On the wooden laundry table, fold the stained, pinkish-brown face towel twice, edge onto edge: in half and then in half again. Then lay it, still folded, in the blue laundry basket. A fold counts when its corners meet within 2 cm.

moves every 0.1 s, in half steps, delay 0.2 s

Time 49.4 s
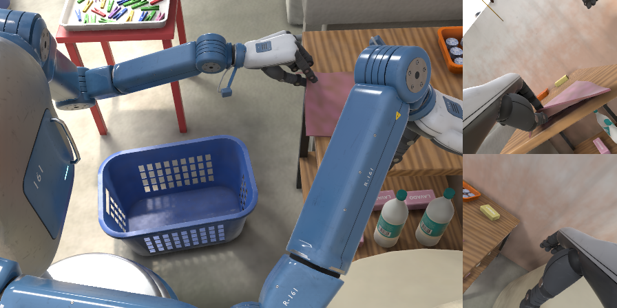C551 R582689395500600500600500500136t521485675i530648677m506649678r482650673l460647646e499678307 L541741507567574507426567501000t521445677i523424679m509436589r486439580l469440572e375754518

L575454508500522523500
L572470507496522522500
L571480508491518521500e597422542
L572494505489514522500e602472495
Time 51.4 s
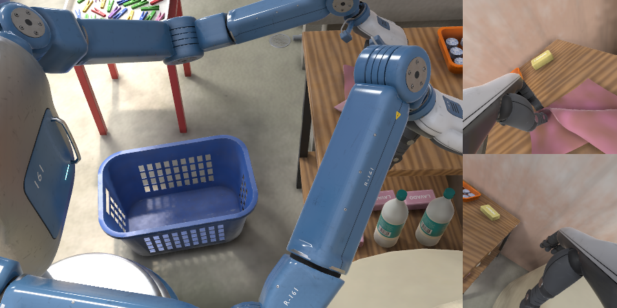C551 R582689395500600500600500500136t521485675i530648677m506649678r482650673l460647646e498678307 L588747511501600495400501506000t521445677i523425679m509436589r486439580l469440572e454720522

L499500498501492502500
L499498498502482506500
L501498496505474509500
L500498494505470511500
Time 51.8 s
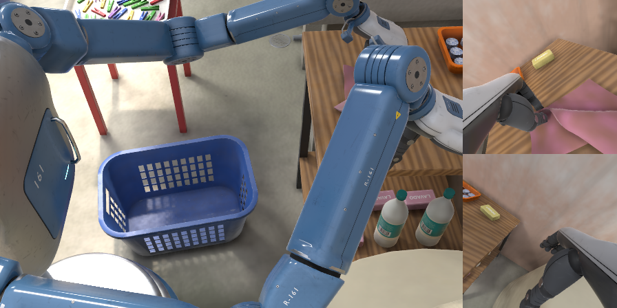C551 R582689395500600500600500500136t521485675i530648677m506649678r482650673l460647646e498678307 L588747511500600495400500502000t521445677i523425679m509436589r486439580l469440572e454721522

L500498492506466513500
L500498494508466512500
L501496496508466512500t504471489
L500498494508466512500
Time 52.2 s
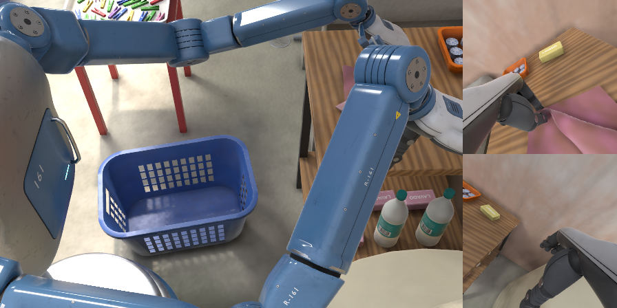C551 R582689395500600500600500500136t521485675i530648677m506649678r482650673l460647646e498678307 L588746511493600497402493480000t520445677i523425679m509436589r486439580l469440572e458720519

L502496493506464513500
L500500494506464515500
L502498493508466514500
L501498496508466514500
